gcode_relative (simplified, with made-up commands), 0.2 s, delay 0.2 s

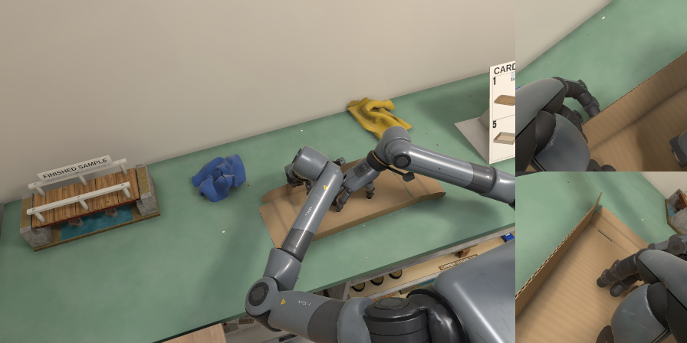R 517 -2 16, 1 2 -100, 8 100 2, 89, tips 17 -6 124, 28 99 125, 6 99 124, -17 99 121. L 603 114 35, -17 -4 -98, -98 3 17, 31, tips 17 -15 108, 27 -80 109, 6 -44 75, -13 -40 66. Camera -50 464 1027, 60 -19 -77, -38 -92 -7

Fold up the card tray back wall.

T1 G91 G1 X0.0 Y0.0 Z0.0 A0.0 B0.0 C0.0 S73.9
T2 G91 G1 X-7.8 Y0.2 Z-0.4 A0.0 B0.0 C0.0 S28.1
T2 M100 (index) 0.0 1.2 0.0
